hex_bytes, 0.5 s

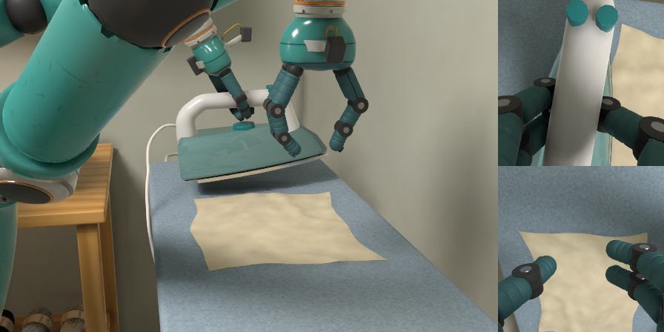R 80 182 691, 0 100 0, -98 0 -19, 40, tips 0 -29 145, 12 28 146, -12 28 146. L -8 219 1038, 48 87 13, 26 0 -97, 0, tips 0 4 142, 12 -7 145, -12 -2 143. Camera 1245, 0 30 95, 100 0 0

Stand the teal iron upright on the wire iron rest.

7FF800800800800800AF08008008008008008008008008008562298348587FE767FFF800800800800800800800800800
